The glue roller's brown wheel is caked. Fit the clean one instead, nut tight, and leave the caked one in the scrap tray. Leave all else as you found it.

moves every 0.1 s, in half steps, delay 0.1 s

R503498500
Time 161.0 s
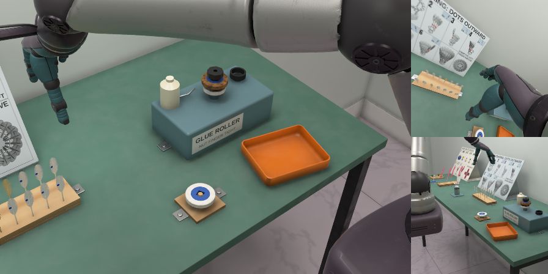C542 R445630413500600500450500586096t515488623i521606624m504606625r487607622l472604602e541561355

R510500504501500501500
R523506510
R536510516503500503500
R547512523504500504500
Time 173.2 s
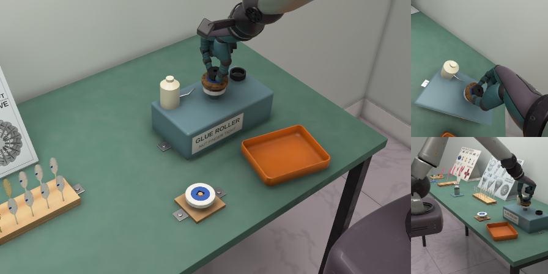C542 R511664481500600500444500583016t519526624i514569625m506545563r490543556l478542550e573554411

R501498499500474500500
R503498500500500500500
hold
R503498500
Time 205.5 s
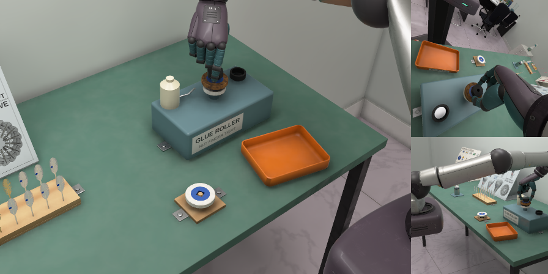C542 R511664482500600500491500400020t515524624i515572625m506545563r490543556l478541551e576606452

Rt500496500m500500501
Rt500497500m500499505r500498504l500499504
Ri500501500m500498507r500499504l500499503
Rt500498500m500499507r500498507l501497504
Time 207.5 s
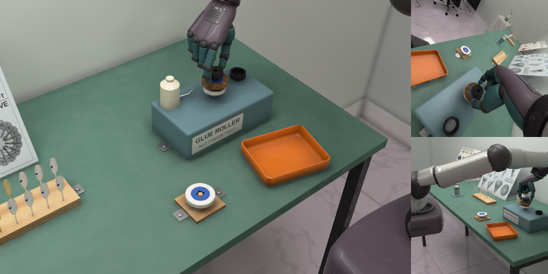C542 R511664481501600500439501420026t515518624i515575625m506543574r490540566l479539560e595598452

R501498499500568500500
R501498499500568500500
R501498499500566500500
R501498499500566503500
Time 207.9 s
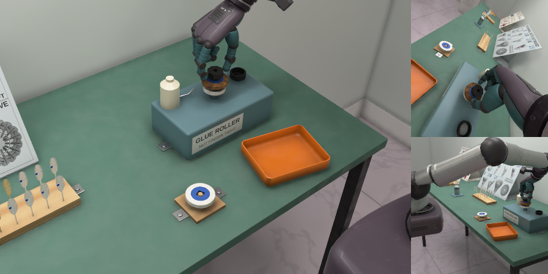C542 R511664481501600500413501451026t515518624i515575625m506543574r490540566l479539560e603590448

R501498499501566501500
R503498497501566501500
R501498496501568501500
R503498497501570501500
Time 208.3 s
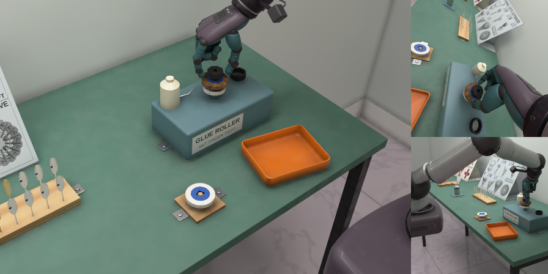C542 R511664481501600499401501485026t515518624i515575625m506543574r490540566l479539560e606582443

R501498499500570500500
R501498499500566500500
R501498499500560500500
R501498499501556501500
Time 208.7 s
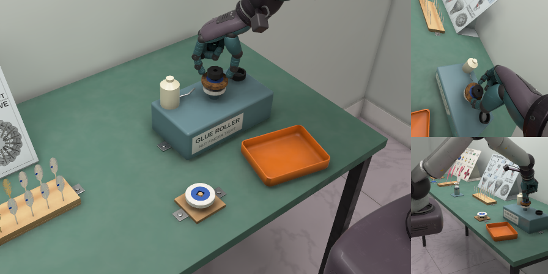C542 R511664481501600499405501530026t515518624i515575625m506543574r490540566l479539560e599567431

R501498499501554501500
R500498500503548500500
R500496500501538499500
R501496499500532500500
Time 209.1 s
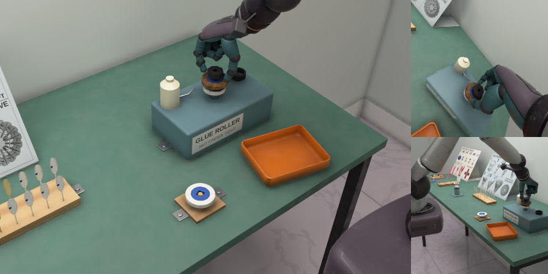C542 R511664481500600499419500558026t515518624i515575625m506543574r490540566l479539560e587558421

R501498499500528500500
R501498499500528500500
R501500499501528499500
R501498499501528499500
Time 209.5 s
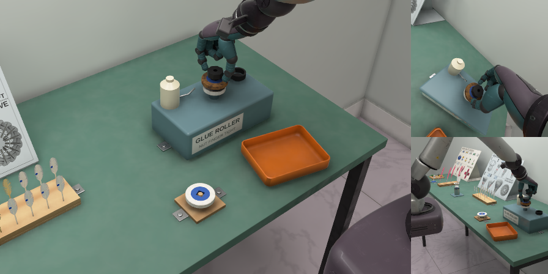C542 R511664481500600499430501572026t515518624i515575625m506543574r490540566l479539560e579555415

R501498499500528500500
R501496499500526500500
R503498500500526500500
R503500500501526499500
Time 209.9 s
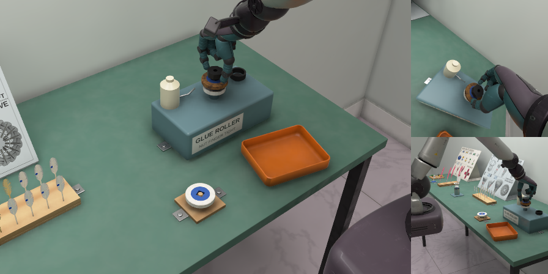C542 R511664481500600499443501582026t515518624i515575625m506543574r490540566l479539560e570554408

R503500500501526499500
R501498499500526500500
R501498499500528500500
R503498500500528500500
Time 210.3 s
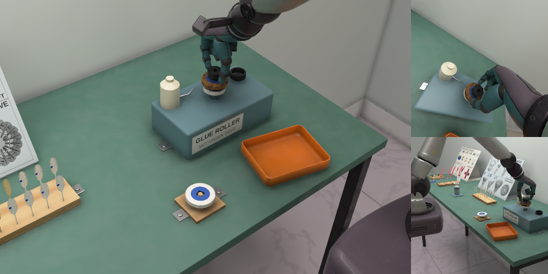C542 R511664481500600499457501590026t515518624i515575625m506543574r490540566l479539560e561554402

R503498500501526499500
R503498500501526499500
R503498500500532500500
R501500499500540500500
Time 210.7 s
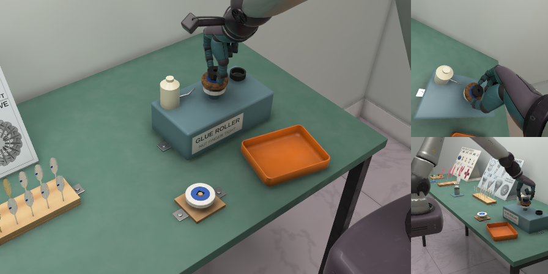C542 R511664481500600499472501596026t515518624i515575625m506543574r490540566l479539560e553556395

R501500499500546500500
R501498499501548499500
R503498500501544499500
R503498500500530500500
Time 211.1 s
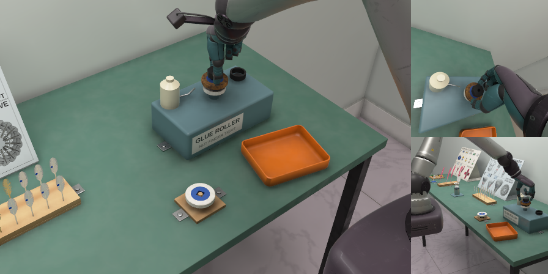C542 R511664481500600499499501600026t515518624i515575625m506543574r490540566l479539560e542561388

hold
hold
hold
hold
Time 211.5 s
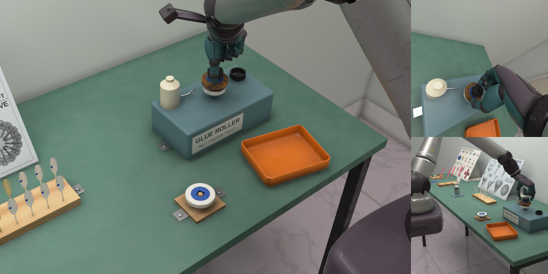C542 R511664481499600499509501600026t515518624i515575625m506543574r490540566l479539560e540562387

R503498500
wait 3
Rt500504500i500496500
hold
Ri500496500
Rt500503500i500496500
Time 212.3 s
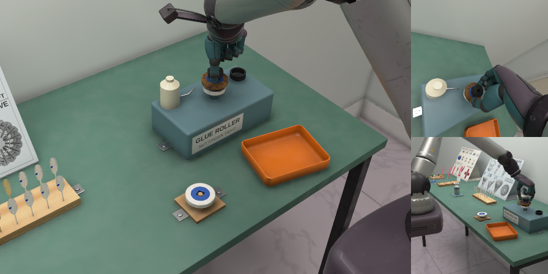C542 R511664481500600499509501600019t515523624i515570625m506543574r490540566l479539560e540562387

Ri500496500
Rt500503500i500496500
Rt500503500i500501500
Rt500499500i500499500
Rt500503500i500494499r500500499
Rt501508499i501489498m500500497r500500497l500500498
Rt501512498i502486497l501500497
Rm500500497r500500497
Rt501513497i502486496m500500497r500500497l501501497
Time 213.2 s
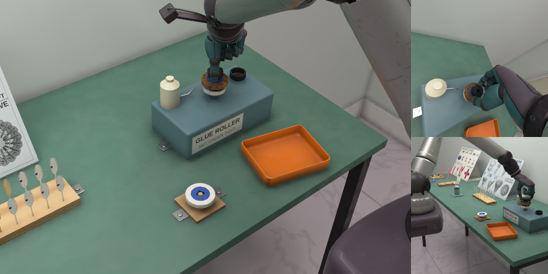C542 R511664481500600499509501600016t515525624i516568625m507543571r490540563l479539557e540562387

Rm500500497r500500497
Rm500500497r500500497l500500498
Rm500500497r500500497l500500498
hold
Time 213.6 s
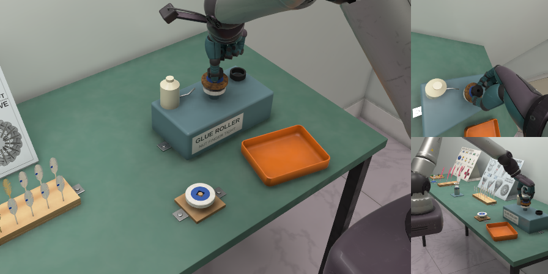C542 R511664481500600499509501600016t515525624i516568625m507543568r490540560l479540555e540562387

Rm500500497r500501498l500501498
hold
hold
Rm500501498r499501498l500501499
hold
hold
Rm500501500r500502499l500501499
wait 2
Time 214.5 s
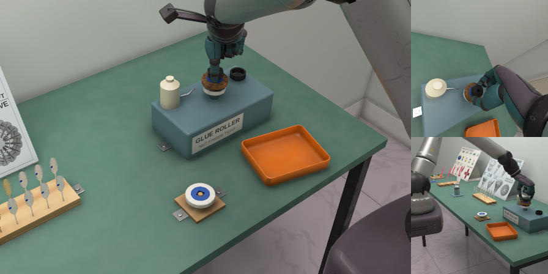C542 R511664481500600499509501600017t515525624i516568625m507545563r490543556l478542551e540562387

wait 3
R504498498500496500500
R504498498500482500500
R504498498500466500500
R503498500501454501500
R503498500501450501500
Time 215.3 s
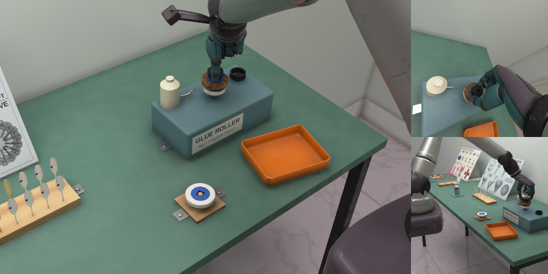C542 R511664481500600499496501600016t516525624i516568625m507545563r490543556l478542551e546559390

R503498500501462501500
hold
hold
hold
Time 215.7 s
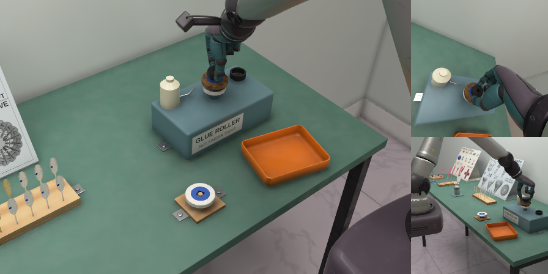C542 R511664481500600500476500597016t516525624i516568625m507545563r490543556l478542551e552556395

hold
Rt498512497
hold
R501496499
hold
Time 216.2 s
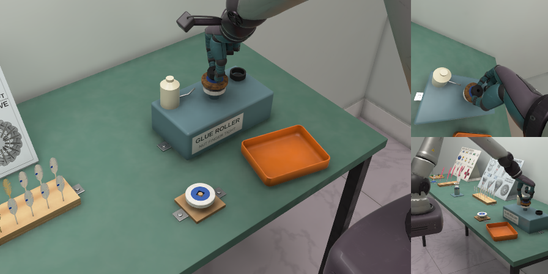C542 R511664481500600500476500597016t515525624i516568625m507545563r490543556l478542551e552556395

R504496498
R504496498
R503498500
hold
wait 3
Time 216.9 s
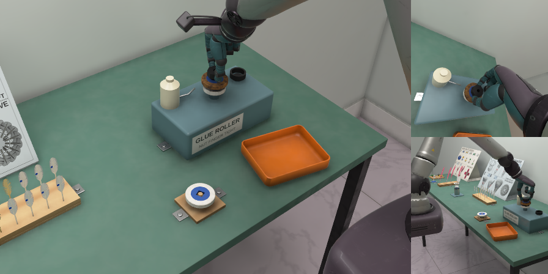C542 R511664481500600500476500597017t516525624i515568625m507545563r490543556l478542551e552556395

hold
hold
hold
R504498498
hold
Rt501512497
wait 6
Rt500508498i500490498
Rt500502500i500497500
Rt500499500i500501500
Rt500497500i501503500
Rt500495500i501505500m500500501
Rt500494500i500506500m500499505r500499502l500499501
Rt500496500i500504500m500498507r500498506l500499504
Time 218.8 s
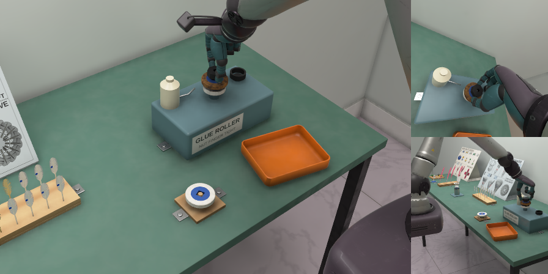C542 R511664481500600500476500597024t515520624i516574626m507545565r490543556l478542551e552556394

Ri499501500m500498508r500498504l500498504
Ri499500500m500500506r500498507l501498506
hold
Rm500501502r500499505l501499504
